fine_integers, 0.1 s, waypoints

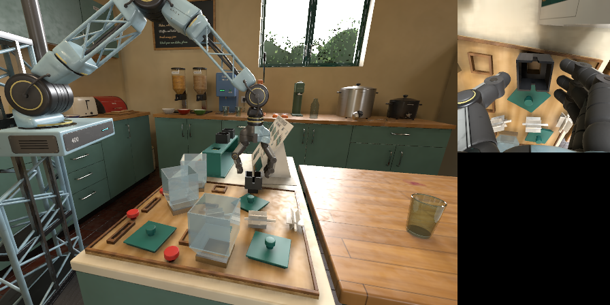R 803 -29 104, 1 0 -100, 99 -16 1, 81, tips 0 -53 175, 30 51 178, 0 51 178, -30 51 178. Base. Camera 651 -780 394, 7 96 -28, 100 -7 1
80320,-2928,10413,23905,20276,92,8100,0,-5290,17537,3034,5135,17800,0,5139,17785,-3034,5130,17773,0,0,0

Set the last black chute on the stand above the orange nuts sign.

80369,-2952,7817,23896,20284,93,8164,0,-5329,17537,3034,5184,17801,0,5174,17787,-3034,5165,17775,31,-2,4
